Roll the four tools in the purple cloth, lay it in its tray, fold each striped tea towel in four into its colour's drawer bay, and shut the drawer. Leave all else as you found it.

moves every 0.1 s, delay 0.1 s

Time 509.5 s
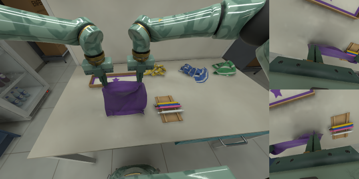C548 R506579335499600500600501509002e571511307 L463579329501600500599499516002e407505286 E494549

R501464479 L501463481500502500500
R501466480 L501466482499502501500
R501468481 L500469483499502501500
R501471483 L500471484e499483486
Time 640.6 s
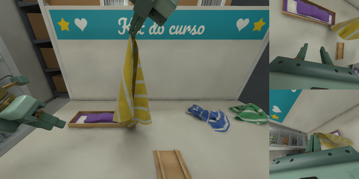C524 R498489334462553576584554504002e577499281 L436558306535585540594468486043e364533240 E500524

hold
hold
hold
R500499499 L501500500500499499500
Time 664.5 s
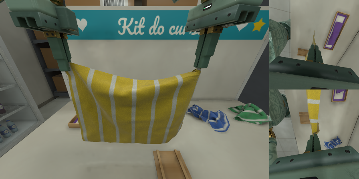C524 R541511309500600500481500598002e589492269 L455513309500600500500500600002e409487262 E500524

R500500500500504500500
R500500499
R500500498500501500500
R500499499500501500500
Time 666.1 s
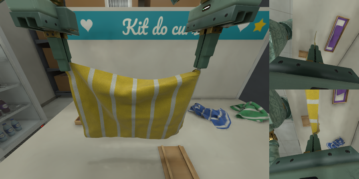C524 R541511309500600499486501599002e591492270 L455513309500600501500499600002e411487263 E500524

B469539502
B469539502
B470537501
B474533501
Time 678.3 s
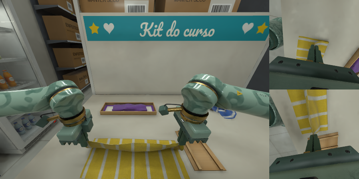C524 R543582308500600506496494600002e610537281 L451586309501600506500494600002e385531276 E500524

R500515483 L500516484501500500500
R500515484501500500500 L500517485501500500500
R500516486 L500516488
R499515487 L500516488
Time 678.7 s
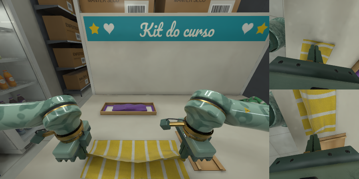C524 R543590300500600508496492600002e613543279 L451595302500600508500492600002e383535275 E500524

R500515487 L500514490501501500500
R500515488501500500500 L500512491
R500515489 L501509494501500500500
R499515490501500500500 L501507495
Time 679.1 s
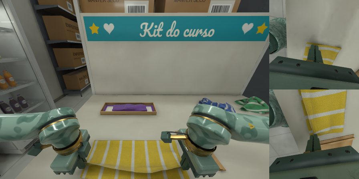C524 R543596295500600509496491600002e614547278 L451600299500600509501491600002e382538275 E500524

R499514491501500500500 L500506496501500500500
R499513492501500500500 L499506496
R499510494501500500500 L499504497501500500500
R500507496 L500503498501500500500
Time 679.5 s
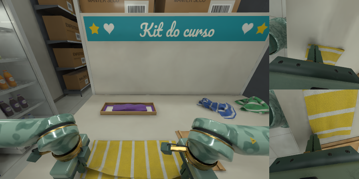C524 R542602292500599510496490599002e614550278 L451603297500599510500490599002e381539274 E500524

R500504498
hold
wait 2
E500509
E500532
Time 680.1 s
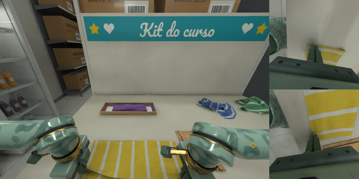C524 R542603292500599510496490599002e614551278 L451603297500599510500490599002e381539274 E500524

E500561
E500579
E500577
E500553
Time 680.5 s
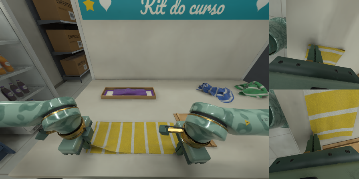C537 R542598293500599510496490599002e614546280 L451598299500599510500490599002e381534276 E500538

hold
hold
hold
hold
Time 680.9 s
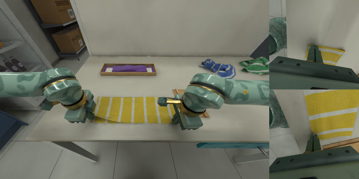C545 R542595295500599510496490599002e614543281 L451595300500599510500490599002e381531277 E500546

hold
hold
R501500500500500500514 L500499499500500500515
R501500500499500500528 L500499497500500500533
R501498499 L499499496
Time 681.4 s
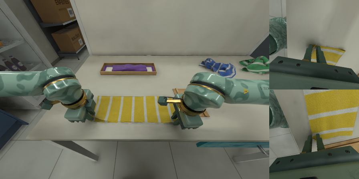C545 R542595295500599510496490599029e614543281 L451595300500599510500490599030e381531277 E500546

R501497499499500500504 L499498496499501500505
R501495499498499500500 L499496497
R501493500498498500504 L498493498498501500500
R502488500498498500500 L498488498498502500500
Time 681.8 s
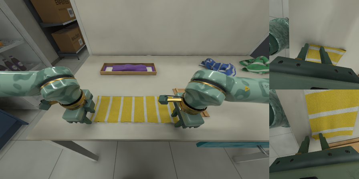C545 R543593295500600507495493600038e614542281 L451593298501600509502491600040e381530276 E500546

R502485500499497500500 L498484498498502501504
R502482501499496500500 L498482499499503501500
R502481502499495499503 L498482500499504500500
R503482502499494499500 L499483500499504500500
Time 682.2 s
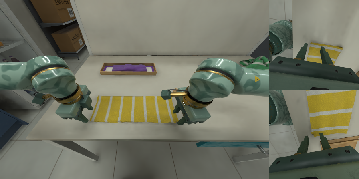C545 R544586295500600506489494599041e615538280 L450586298501600507506493600044e380527275 E500546

R503483503499493500500 L500483501499505501500
R505482505500492500500 L502483504500507501500
R506481508501490499500 L503483508501509500500
R507480510501487499500 L504482511501511500500
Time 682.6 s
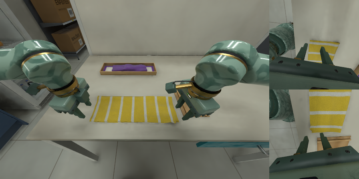C545 R545579297500600505479495598041e615534279 L450580299500600506514494599044e381524275 E500546

R507479512501485499503 L505482514501512501503
R508479514502483499500 L506481517502513501500
R508479516502482498500 L506481520502514501495
R508479517502482498500 L506481521502515501500
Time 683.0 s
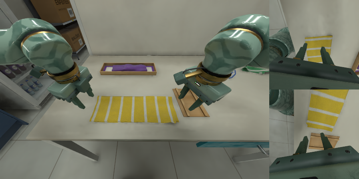C545 R549570304500600508454493589044e617527277 L453571307501600508535492593042e385518277 E500546

R509479518502481498500 L507483522502515502500
R509479518502481498500 L508483523502515502500
R509480518502481498505 L508483523502515502500
R509481517502481498500 L507484522502515501500
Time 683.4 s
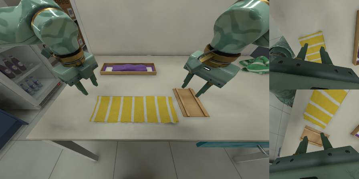C545 R552562311500600510434493575047e617522276 L455565316500599510553491585042e389514280 E500546

R508482517502482498497 L507485520502514501503
R507484515502484498500 L506486519503513501500
R506486514502486498500 L505487518502512502500
R505488512502488498507 L504490515502510502495
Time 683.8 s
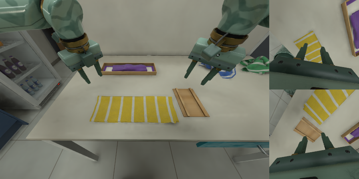C545 R555555318500599512417493555049e616518275 L458559325501599513569490572045e395510282 E500546

R505491510502490498500 L504491512502508501500
R503493507501493499500 L503493509501506500500
R502494504501496500500 L502496505
L501498502501501500500
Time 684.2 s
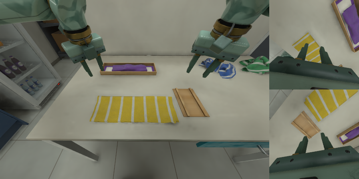C545 R557551322500599514410494544046e615515275 L460556330501599514577490564040e398508284 E500546

L500499500
R500500499500500499500
hold
R500499500500500500500
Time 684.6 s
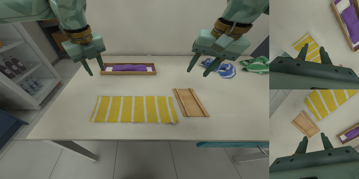C545 R557551322501599514410495543046e615515274 L460556330501599515577490563040e398507284 E500546

hold
B500496500
B500490500
B500483500
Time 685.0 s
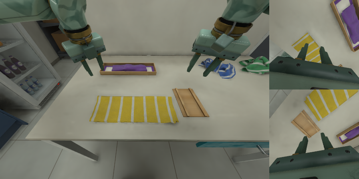C545 R557551322501599514410495543046e615515274 L460556330501599515577490563040e398507284 E500546

B500476500
B500470500
B500463499
B500457499
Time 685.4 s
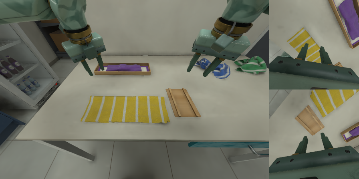C545 R557551322501599514410495543046e613515274 L460556330501599515577490563040e397507284 E500546

B500451500
B500446500
B500442499
B500439499
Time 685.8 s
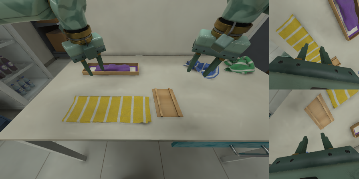C545 R557551322501599514410495543046e612515274 L460556330501599515577490563040e396508284 E500546

B500435499
B500433499
B500432499
B500431499
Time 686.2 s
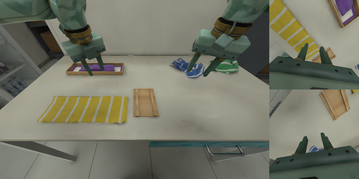C545 R557551322501599514410494543046e615515274 L460556330501599515577490563040e398507284 E500546

B500431499
B500432499
B500433499
B500436500
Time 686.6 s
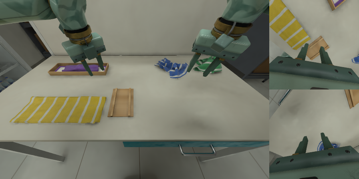C545 R557551322501599514410494543046e611515274 L460556330501599515577490563040e395507284 E500546

B500439500
B500443499
B500447499
B500452499
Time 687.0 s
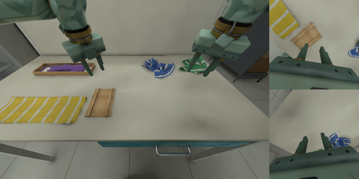C545 R557551322500599514410494543046e612515275 L460556330501599515577490563040e395507284 E500546

B500458500
B500464500
B500470500
B500477499
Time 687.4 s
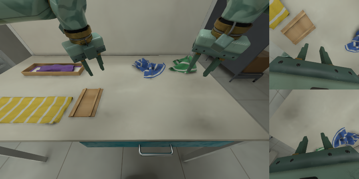C545 R557551322500599514410494543046e615515274 L460556330501599515577490563040e398507284 E500546

B500484499
B500492500
hold
hold
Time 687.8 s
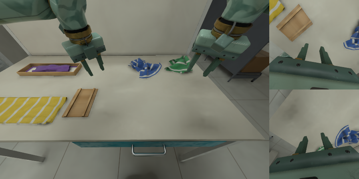C545 R557551322500599514410494543046e615515274 L460556330501599515577490563040e398507284 E500546

hold
hold
hold
hold
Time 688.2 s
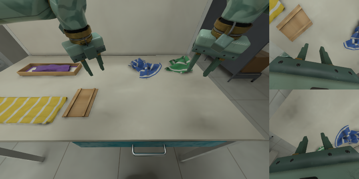C545 R557551322501599514410494543046e615515274 L460556330501599515577490563040e398507284 E500546

R495502505500496500500 L500500501501501500500
R490505512501492500503 L500500503501503500500
R486508517501489500500 L500501505501504500500
R484508520501488500495 L501502506502504499500
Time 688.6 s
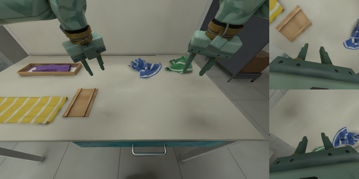C545 R554552326500599515407494536049e613515276 L460556331501599515579489561040e398508284 E500546

R481510521501486500500 L501502507503505499500
R479511523502484500500 L501502508503506500500
R477512526503483500500 L500502510503506500500
R477512528503483500500 L500502511503507500503
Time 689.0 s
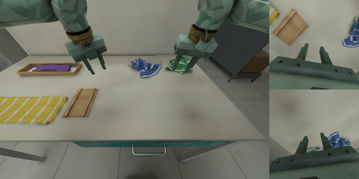C545 R545558337496599516401494512043e604517285 L460557335503598519584487553040e398509285 E500546

R476513529503482500500 L500503511504508499500
R476515530503482500497 L501503511504508499496
R476516530503482500507 L501504512504508500500
R477515530504481500505 L501504513504509500500
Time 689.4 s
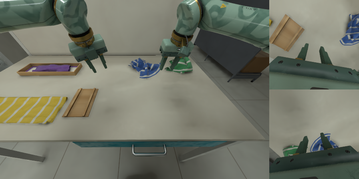C545 R536563348493598517401495489040e597519291 L460558340506597523588484544039e398511285 E500546

R477516529504482500500 L501504514504509500500
R477517528504483499500 L500503514505509500500
R477517527504484499500 L500503513505509501500
R477517526504485500500 L501504512505509501503
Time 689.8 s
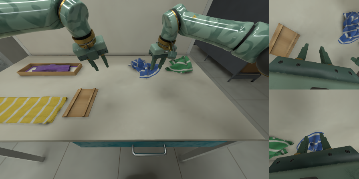C545 R525572361489598519408497461038e581524299 L461561347510595529594482529039e399513286 E500546

R479517524504486500500 L502504513505509500500
R481517522504488500500 L501504513505508500495
R484516519503490500503 L501503512505508501500
R487516516503492500500 L502503511505508501500
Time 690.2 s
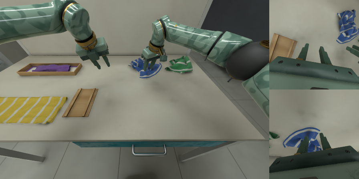C545 R518578370486597520416499446038e572528301 L461562352512593533597481517037e399515287 E500546

R491516512502494499495 L502502511505508501500
R493514509 L501502511504507501500
R495514507501499500500 L501502510504507501500
R496515507 L501503509504506501500
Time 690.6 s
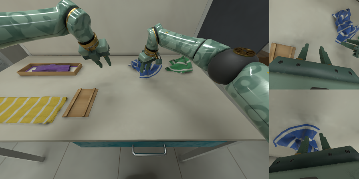C545 R514586375485597520420500440036e561534303 L462564357515591538598482503037e399517289 E500546

R497516506 L501502508504505501500
R496516504 L500501507503505500503
R497515503 L500501506502504500500
R498513502 L501502505502503501500
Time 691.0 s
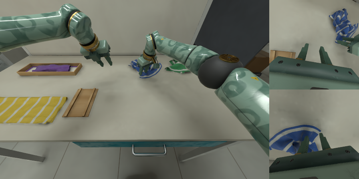C545 R512593377485597521420500440036e556538303 L462565361517590540598483496040e399519289 E500546

R499509501 L501501503502502501496
R500506500 L500500501
hold
hold
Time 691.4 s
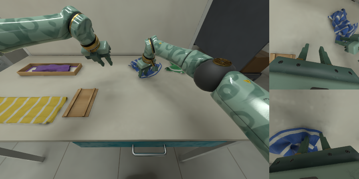C545 R512596378485597521420500440036e555540303 L462566362517589542598484493036e400519289 E500546

L500499499500501500500
hold
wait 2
R500500500
R500502500
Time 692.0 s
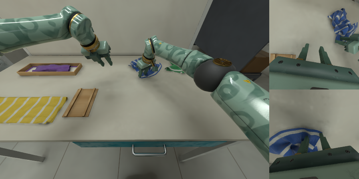C545 R512596378485597521420500440036e555540303 L462566362518589541598484492036e400519289 E500546

R500503499
R500504499
hold
hold
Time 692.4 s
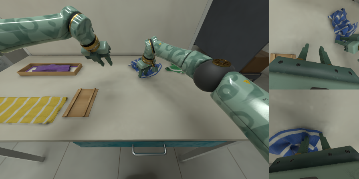C545 R512597378484596521420500440036e555540303 L462565362518589541598484493036e400519290 E500546

R500504499500500500493
R500503499
hold
hold
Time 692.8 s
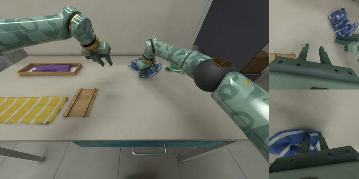C545 R512597378484596521420500440029e556540303 L462566362518589541598484493036e400519290 E500546

R500503500500500499496
hold
hold
hold
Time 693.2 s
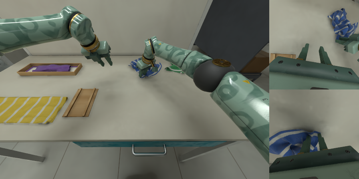C545 R512597378485597521420500440025e555540303 L462565362518589541598484493036e400519290 E500546

R501504500500500500494
hold
R501503500
hold
R500503500500500500495
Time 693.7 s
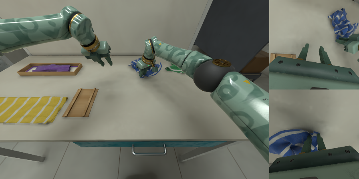C545 R512597378484596521420500440020e555540303 L462565362518589541598484493036e400519290 E500546

hold
hold
R501504500
R501504500500500499495
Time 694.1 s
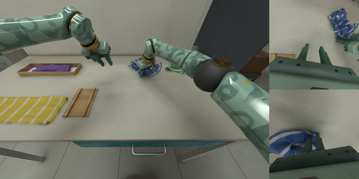C545 R512597378484596521420500440015e555540303 L462565362518589541598484493036e400519290 E500546

hold
R500503500
hold
R501503500500500500497
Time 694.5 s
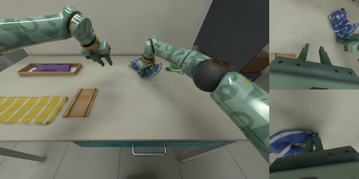C545 R512597378485597521420500440010e555540303 L462565362518589541598484493036e400519290 E500546

hold
R501504499500500500503
hold
R500503500500500500495
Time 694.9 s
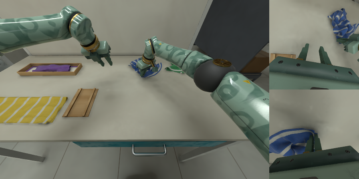C545 R512597378484596521420500440004e555540303 L462565362518589541598484493036e400519290 E500546

hold
R501504499
hold
hold
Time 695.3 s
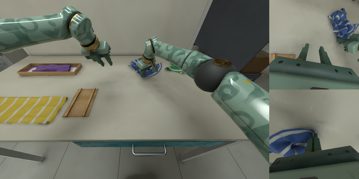C545 R512597378484596522420500440002e556540303 L462565362518589541598484493036e400519290 E500546

R500503500
hold
hold
hold
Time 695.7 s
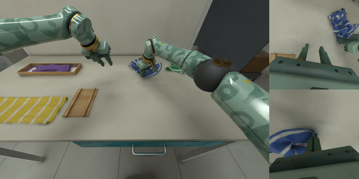C545 R512597378484596521420500440002e555540303 L462565362518589541598484493036e400519290 E500546

hold
R501496499
R502492497499499499500
R504487495498498498500
R505485492498497497500
R508485488498497497500
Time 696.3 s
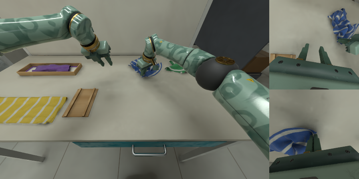C545 R512594377485597520421501439002e556538303 L462565362518589541598484493036e400519289 E500546

R510486483498496497500
R514487475497495497500
R518488468496495497500
R522489464496494497500
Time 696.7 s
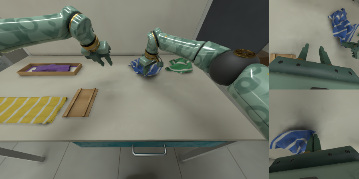C545 R518587368489598516425503433002e570532302 L462565362518589541598484493036e400519289 E500546

R524490463496494497500
R524491462496494497500
R522493462496494497500
R522495462496493496500
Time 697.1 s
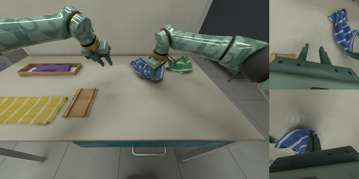C545 R527583353492599511431503427002e587527297 L462565362518589541598484493036e400519289 E500546

R523496461496493496500
R525495458496493497500
R526494456496493497500
R526494456496493497500
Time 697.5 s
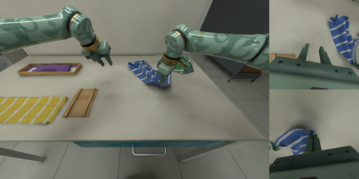C545 R537582336496600506439503421002e600524290 L462566362518589541598484493036e400519289 E500546

R525496459496493497500
R523498463496494498500 L500499500
R519498468497494498500
R514498476498496498500
